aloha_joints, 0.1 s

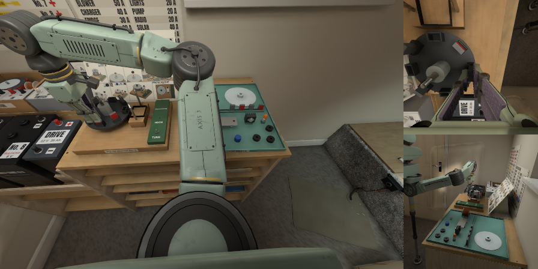R joints 6 110 -80 90 111 -99 -3, 610 351 117, 0 0 -100, -100 -1 0, 9. Torso joints 564. Base. Head -3 52. Camera 231 -4 467, 62 -4 -78, -6 -100 0
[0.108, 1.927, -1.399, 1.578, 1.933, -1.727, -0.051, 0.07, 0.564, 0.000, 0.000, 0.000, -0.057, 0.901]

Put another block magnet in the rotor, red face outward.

[0.108, 1.915, -1.407, 1.586, 1.921, -1.718, -0.045, 0.00, 0.565, 0.000, 0.000, 0.000, -0.055, 0.899]
